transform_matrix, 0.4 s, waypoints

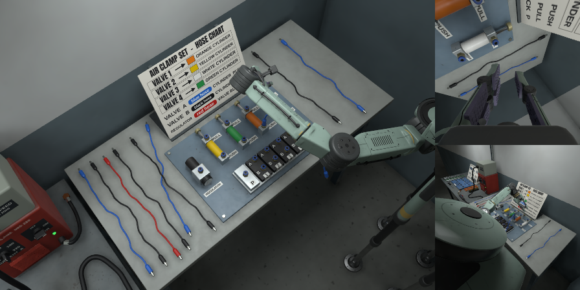R 756 219 1046, 19 -62 -76, 86 -26 43, 26. Base. Camera 161 948 2236, 38 -31 -87, -69 -72 -5
matrix: 0.469 0.863 0.188 0.756 0.735 -0.263 -0.624 0.219 -0.490 0.431 -0.758 1.046; gripper: 0.026
base: 0.000 0.000 0.000

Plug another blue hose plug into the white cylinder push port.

matrix: 0.709 0.622 0.330 0.798 0.697 -0.549 -0.462 0.134 -0.106 0.558 -0.823 1.060
